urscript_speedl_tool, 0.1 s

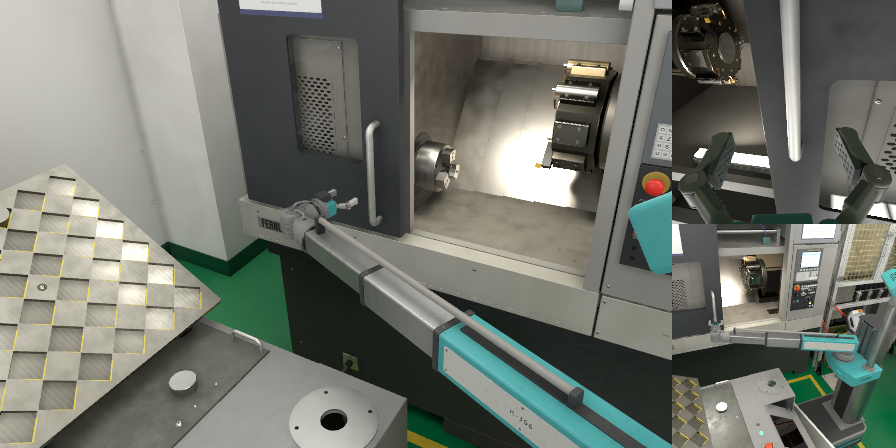R -21 745 1446, 70 1 71, -71 -1 70, 70. Camera 1002, -3 50 87, 100 6 0

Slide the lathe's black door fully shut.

speedl(in_tool([-0.003, 0.013, 0.217, 0.01, -0.03, -0.01]), a=5)
rq_move(0)
